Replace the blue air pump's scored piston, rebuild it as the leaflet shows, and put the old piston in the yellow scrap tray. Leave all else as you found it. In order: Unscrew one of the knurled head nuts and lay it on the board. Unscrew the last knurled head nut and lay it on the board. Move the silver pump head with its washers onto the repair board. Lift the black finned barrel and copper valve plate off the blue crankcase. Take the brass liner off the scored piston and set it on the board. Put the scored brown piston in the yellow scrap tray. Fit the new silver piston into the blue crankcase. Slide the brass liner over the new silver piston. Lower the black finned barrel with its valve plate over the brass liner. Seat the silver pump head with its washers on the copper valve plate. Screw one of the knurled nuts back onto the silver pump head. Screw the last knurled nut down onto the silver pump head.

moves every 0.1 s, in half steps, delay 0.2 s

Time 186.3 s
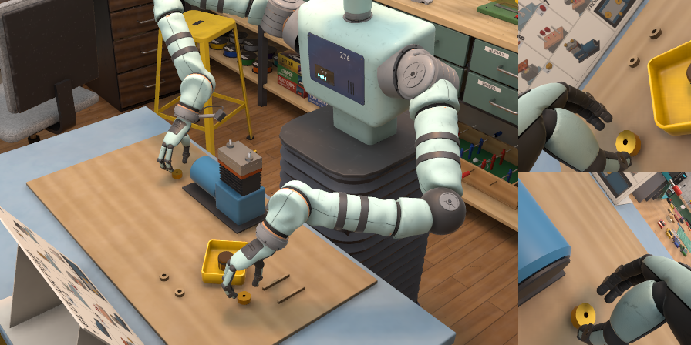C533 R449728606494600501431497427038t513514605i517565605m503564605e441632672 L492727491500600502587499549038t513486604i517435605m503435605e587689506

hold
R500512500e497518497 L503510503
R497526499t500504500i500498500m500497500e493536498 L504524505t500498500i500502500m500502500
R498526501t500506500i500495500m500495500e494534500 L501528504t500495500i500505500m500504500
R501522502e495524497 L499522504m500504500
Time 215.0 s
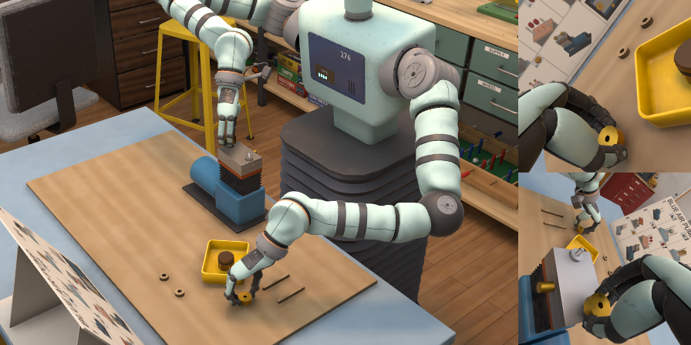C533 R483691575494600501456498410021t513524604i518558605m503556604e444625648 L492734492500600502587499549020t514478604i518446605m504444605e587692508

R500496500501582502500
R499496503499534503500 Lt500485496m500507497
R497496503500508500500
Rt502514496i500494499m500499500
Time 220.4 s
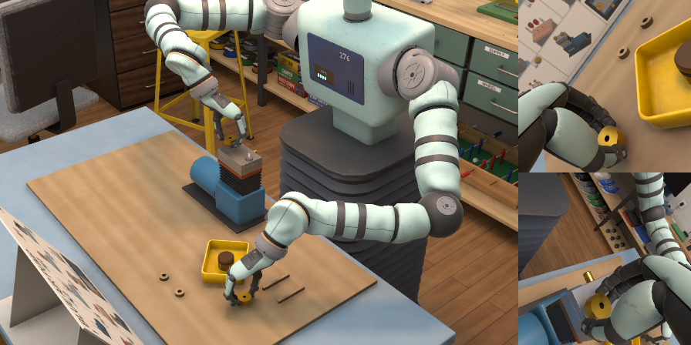C533 R480691573501600495598498480025t513522604i518561605m504559606e441646647 L492734492500600502587499549020t513478604i518446605m504444605e587692508

R503496501500476500500t500507498i500494499m500498499
R501496504500538500500t501512496i499491498m500496498
R499498504501590502500t501512497i499493499m500496499
R499498504499610503500t501512497m500496499e485474578
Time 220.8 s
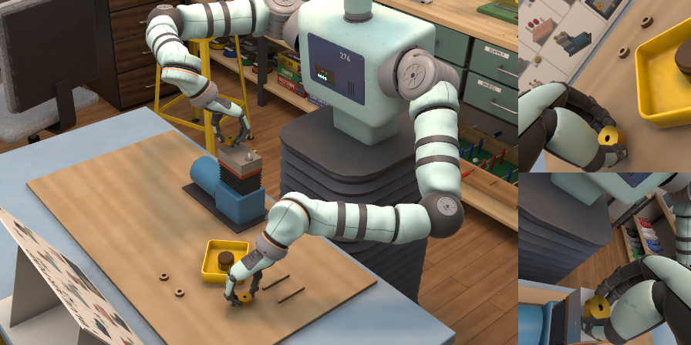C533 R480691573501600495598498479022t512523604i518558605m503557605e442648642 L492734492500600502587499549020t513478604i518446605m504444605e587692508

R499498503498614501500i500493498
R501498502497612499500i500492498
R501498502497608499500
R499498503498606501500
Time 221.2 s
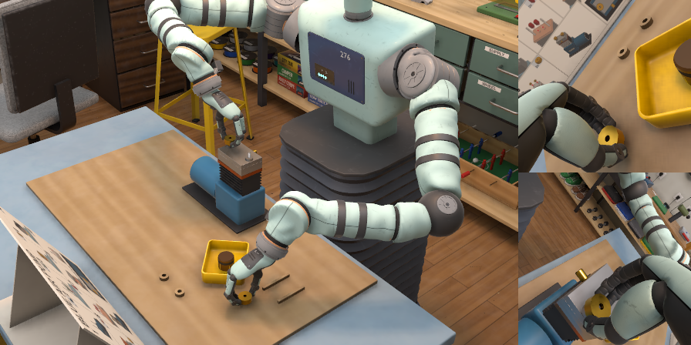C533 R481691575496600496558499418021t512524604i518558605m503558605e440639657 L492734492500600502587499549020t513478604i518446605m504444605e587692508

R499498503498604501500
R501498502498608501500
R501498502498612501500
R498498501498614501500
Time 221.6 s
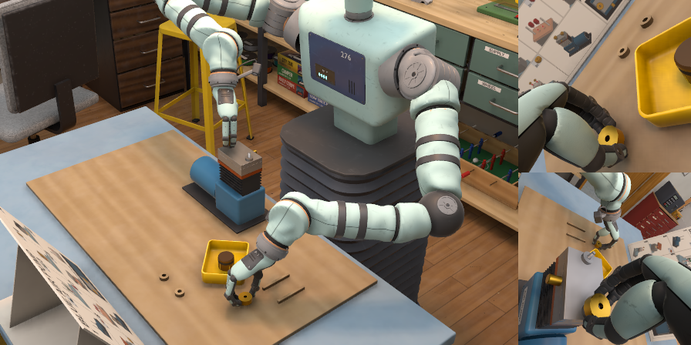C533 R483691576494600500470499405021t513524604i519558605m503557605e443628654 L492734492500600502587499549020t514478604i518446605m504444605e587692508

R498498501498616501500
R499496503499588503500t500506499i499496500m500499500
R499496503501540502500t500501500i500501500m500501500
R497496503500482500500t501500500i500502500m500502500
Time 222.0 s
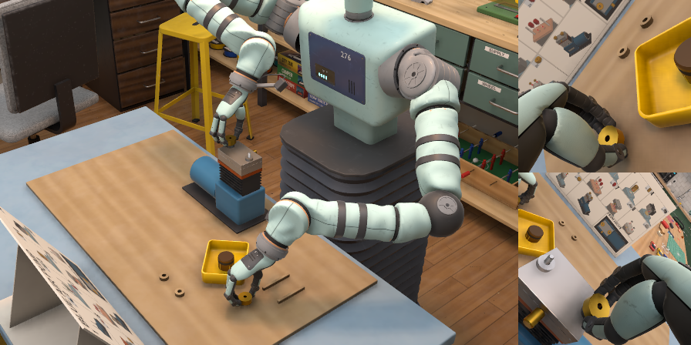C533 R485691574495600503415497447022t513522604i518558605m503556605e453615635 L492734492500600502587499549020t514478604i518446605m504444605e587692508

R497498505500428500500t501500500i500503500m500503500
R499500504500396500500t500499499i500503500m500503500 Lt500485496
R499498504499386498500t499499499i500503500m500504500
R501496504499386498500t499498500
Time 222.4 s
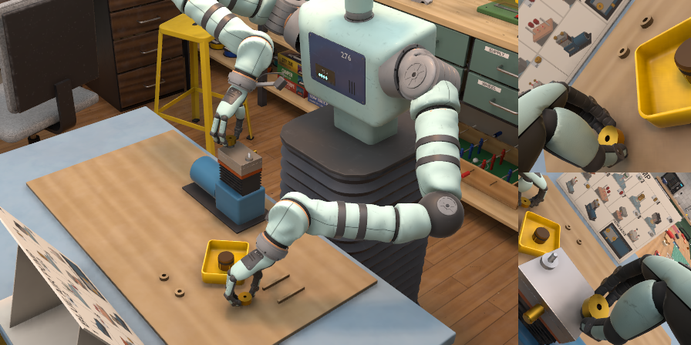C533 R483691576494600501456498410027t514521604i518561605m503559605e446624645 L492734492500600502587499549020t513478604i518446605m504444605e587692508

R503496501499390498500t500496500m500503500
R501496497497392499500e485546534
R499496498497392497500t500498500e487566506
R500496500499392496500t500499500
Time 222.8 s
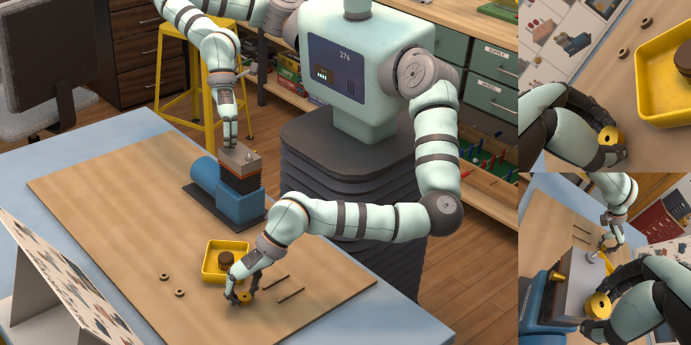C533 R482691575494600498528500404032t513518604i518562605m503562605e441634658 L492734492500600502587499549020t513478604i518446605m504444605e587692508

R500498500499388496500
R502496499499384496500t500503500i499497500m500497500
R502496499499384496500i499496500m500496500
R502496499499400496500t499504500
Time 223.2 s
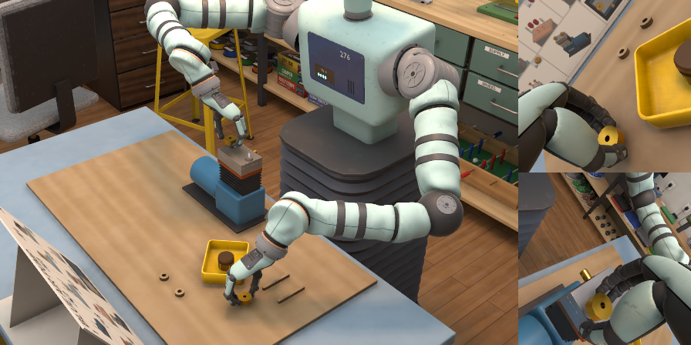C533 R480691574499600495591499458032t513517604i518562605m503562605e440646649 L492734492500600502587499549020t513478604i518446605m504444605e587692508

R504494501499444498500i500499500m500496500
R503496501t500502500i500501500m500496500
R499496504498498501500t500503500m500496500
Rt500501500i500499500m500501500
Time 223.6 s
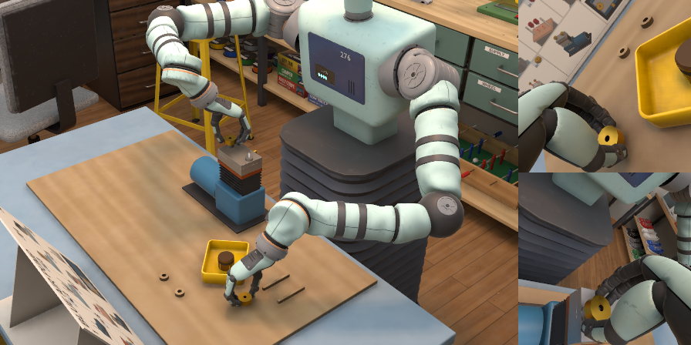C533 R481691572503600496600498503026t513520604i518560605m503558605e443648639 L492734492500600502587499549020t513478604i518446605m504444605e587692508

R501498502t501505499i500495499m500499499
R501498502500514500500t501504499
R501498502500558500500t500505499m500497499
R501498504500598500500t500506499i500496499
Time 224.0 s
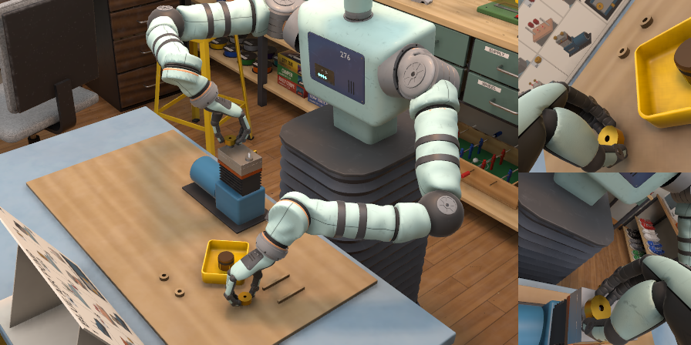C533 R480691573502600495600498499024t513522604i518558605m503558605e443648640 L492734492500600502587499549020t513478604i518446605m504444605e587692508

R499498504500614500500t501507499i500495500m500497500e485472578
R499498504498614501500t502508498i500494499
R499498503498610501500t502509498i499493499m501496499
R501496502497598499500t501507499i499494499
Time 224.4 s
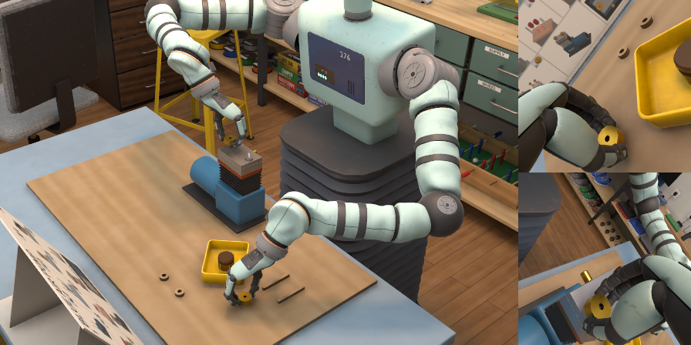C533 R481691575496600496561499420022t512524604i518559605m503558605e440642655 L492734492500600502587499549020t513478604i518446605m504444605e587692508

R501496502496558499500t500502500i500498500m500499500
R499496503497512499500t500499500i500501500m499501500
R499496503500466500500t500499500i500502500m499502500
R499498503500430500500t500498500i500503500m500503500
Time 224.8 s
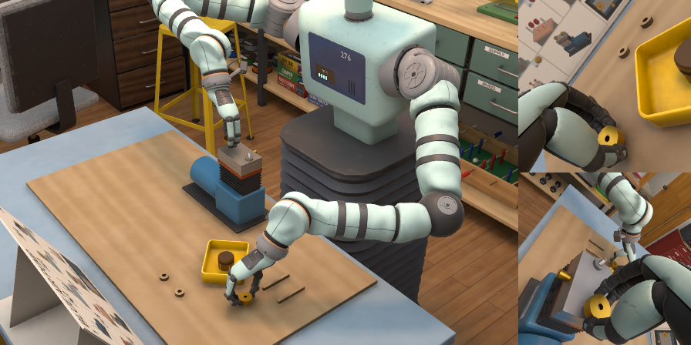C533 R481691575496600496531498405023t512522604i519559606m503558605e440635659 L492734492500600502587499549020t513478604i518446605m504444605e587692508

R501498502500416500500t500497500i500502500m500503500
R503498501499414498500t500497500i500503500m500504500
R503498503499416498500
R503498501500416500500t500502500i499496500m501497500
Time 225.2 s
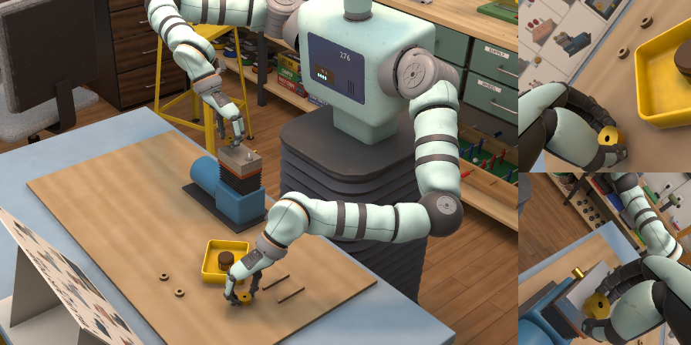C533 R480691574498600495578498438029t512520604i518562606m503561605e440643654 L492734492500600502587499549020t513478604i518446605m504444605e587692508

R503498501501414502500t500504500i499494500m501495500
R503498501500420500500
R503496501500452500500t500504501i500494500
R501496502501484502500t501503499i500497499
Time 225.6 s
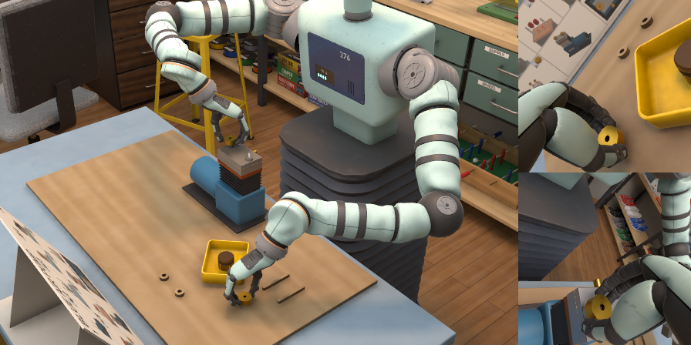C533 R480691573503600494600497496024t512522604i518559606m504559605e442648641 L492734492500600502587499549020t513478604i518446605m504444605e587692508

Rt501508498i500494498m500498499
Rt501510497i500493498m500497499
Rt500508498i500495499m500498499
Rt500508498i500493499m500497499
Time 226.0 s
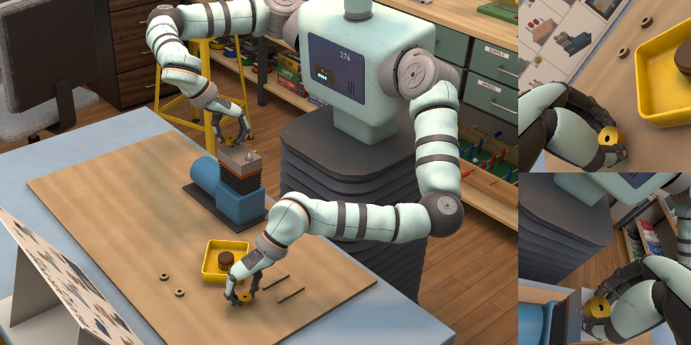C533 R480691572503600495600497503022t513523604i518558606m504558605e443648639 L492734492500600502587499549020t513478604i518446605m504444605e587692508

hold
R500498506
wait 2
R499496504500516500500t501512497i499491498m500495499 Lt500484495m500506498
R499496504500532500500t502517494i499488496m500494498
R499498504500546500500t503518494m500493498
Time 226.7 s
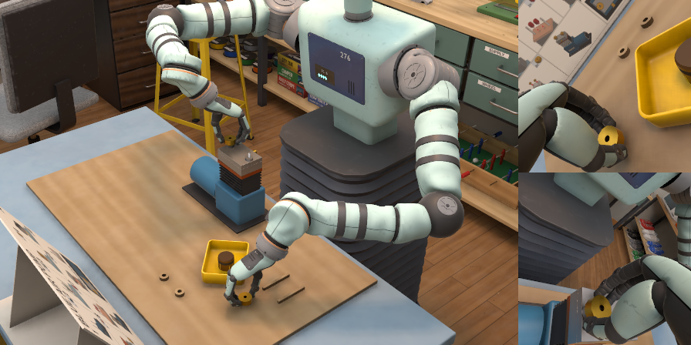C533 R480691573502600495600497498022t512523604i518557606m503558605e442648641 L492734492500600502587499549020t513478604i518446605m504444605e587692508

R501498502500562500500i499487496m500492498
R499496503500580500500e489478558
R499496503498592501500
R499498503498598501500
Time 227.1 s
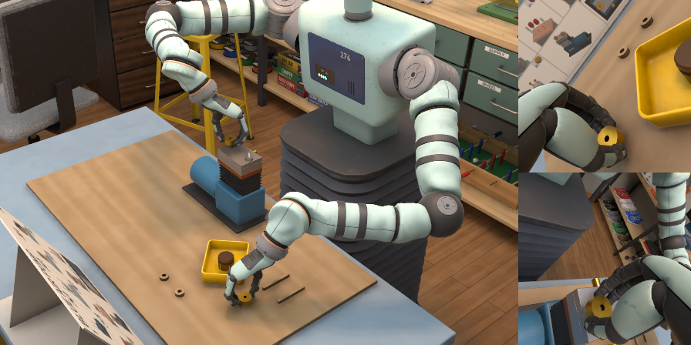C533 R480691574500600495592498462021t512524604i518557605m503557605e440645650 L492734492500600502587499549020t513477604i518446605m503443605e587692508

R499498503498600501500
R496498501498600501500
R496498501499598498500
R497498503499598498500
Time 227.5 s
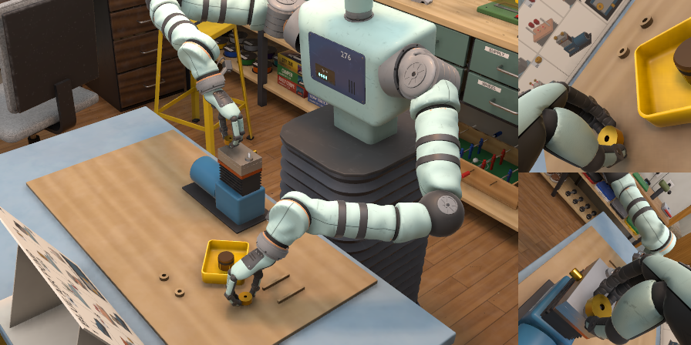C533 R482691575495600497534498406020t510525604i519557605m503557606e441634659 L492734492500600502587499549020t513477604i518446605m503443605e587692508

R496498501498596501500
R499496503497574503500t507517495i498485495m501493497
R499496503499548503500
R501496502500536500500
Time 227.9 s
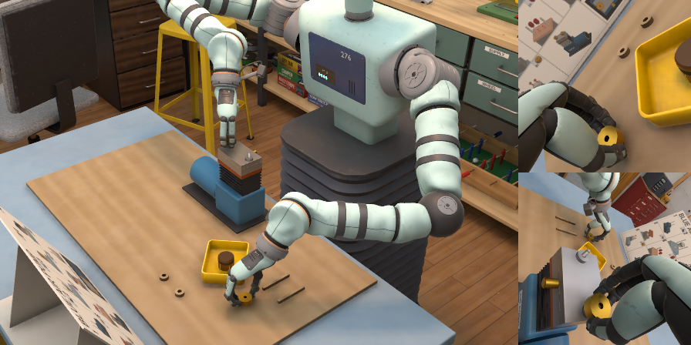C533 R483691575495600499473498404019t509525603i519558606m503555605e443627652 L492734492500600502587499549020t513477604i518446605m503443605e587692508

R503496503500532500500t509518494m500498499
R503496503501532502500
R503496501500494500500
hold
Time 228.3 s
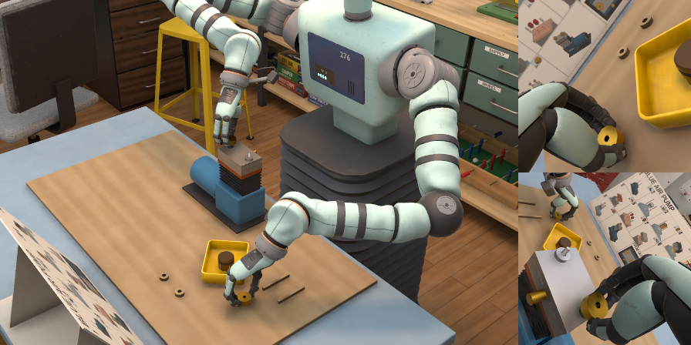C533 R483691575494600501445498416018t509525604i519557605m503553604e446622646 L492734492500600502587499549020t513477604i518446605m503443605e587692508

hold
R503498501
Rt509518494m500499500
Rt507514496i499488497
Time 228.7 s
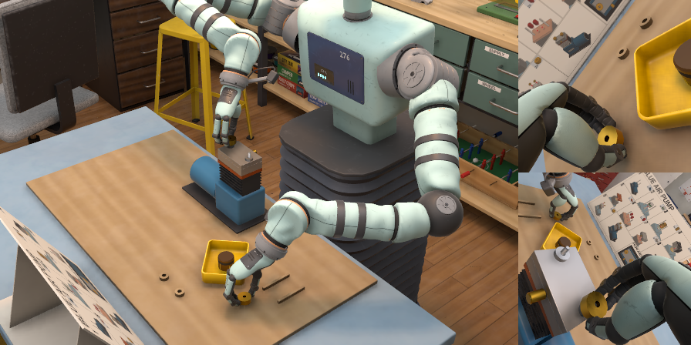C533 R483691576495600500453498412018t510525604i518558605m503553604e445624648 L492734492500600502587499549020t513477604i518446605m503443605e587692508

Rt503505499i499496499 L501492502
Rt500499500i500501500m500501500 L501486502
Rt500499500i500501500 L503474503
R503494501t500498500i500502500m500503500 L504462507
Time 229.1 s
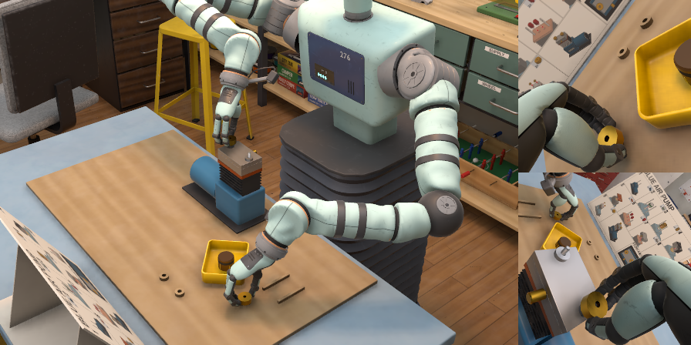C533 R483691576494600500453498412020t509523604i518559605m503553604e445624648 L492733492500600502587499549020t513477604i518446605m503443605e587692508

R503480501t501498500i500502500m500503500 L503444524500496500500
R501464504t501494500i500505500m500507500 L501428544500492500500
R492452509500502500500t503491500i500505500m500508501 L502422560500490500500
R479450515500504500500t503496501i499500500m500504501 L502420573500488500500
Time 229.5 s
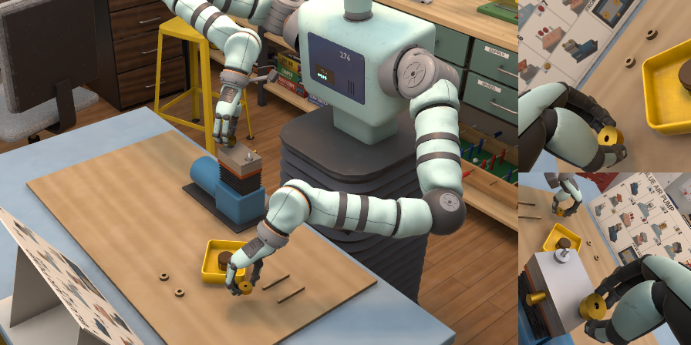C533 R483688575495600500453498412025t509521604i518561606m503556604e445622649 L492724495499600502586499551020t512477604i518446605m503443605e587688506

R456464526500508500500t502494501i499504500m500506501 L501420577501488497500
R433482540500512500500t501491500i499509499m500510500 L500418580501488497500
R417492549500516500500t501486500i500515500m500516500 L500420582500488500500
R408494554501518502500t500482500i500517500m500518500 L501424584500488500500
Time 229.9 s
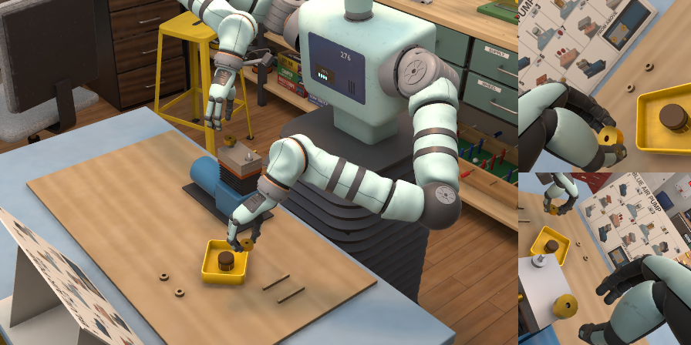C533 R476680579495600501449498414038t512514605i518565606m503564605e445619661 L493707511499600502581499558020t512477604i518446605m503443605e580682503

R408494554501516502500t500481499i500517499m500519500 L502430587501488497500
R412496553501516502500 L502434594501488497500
R421496548501516502500i500506499 L503442597501488497500
R433494542501514502500 L503448597502488499500
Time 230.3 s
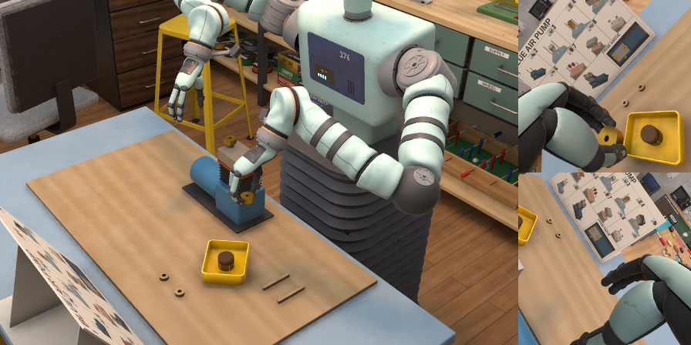C533 R455679591495600501438498421079t512494604i518585605m503585606e446623680 L493691529499600502575499566020t512477604i518446605m503443605e566668502

R453494529501510502500i500501500 L504450593500488500500
R474496517 L508458586499490498500e437378534
R490498507500502500500 L507478569501492497500t502485496e452404536
L505498549502494499500e467444529
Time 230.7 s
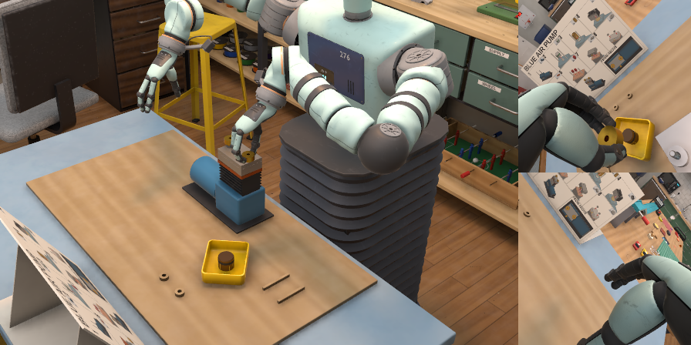C533 R442679599494600502432498427081t512490603i518589604m503589605e447624688 L494680552499600501568500573020t512477604i518446605m503443605e550643507

L504514526502496499500
R503496497 L503522510
L503514501
hold
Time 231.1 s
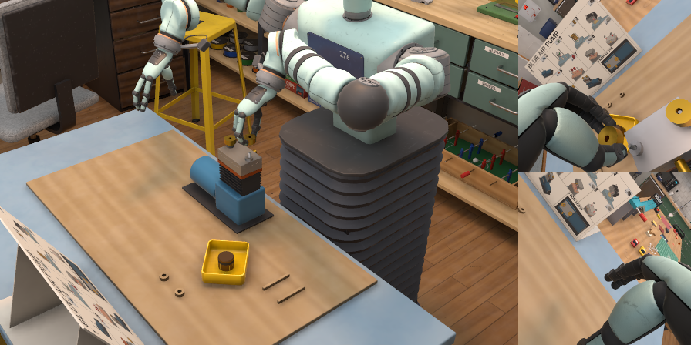C533 R441679599495600502431498427081t512490603i518589604m503589605e447624688 L494683559499600502566499575020t513477604i518446605m503443605e545636512

hold
hold
hold
hold
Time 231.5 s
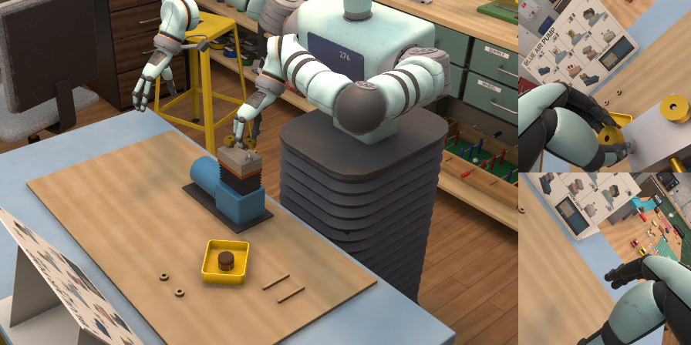C533 R441679599495600502431498427081t512490603i518589604m503589605e447624688 L494683559499600502566499575020t513477604i518446605m503443605e545637512

R505496496 L504498499
hold
hold
hold
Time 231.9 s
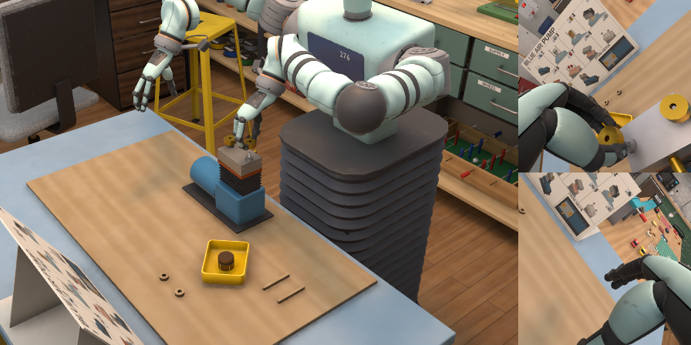C533 R441679598495600502431498427081t512490603i518589604m503589605e447624688 L494683559499600502566499575020t513477604i518446605m503443605e545637512

L503498501
L502502499
L500504500
L500504500
L502506499
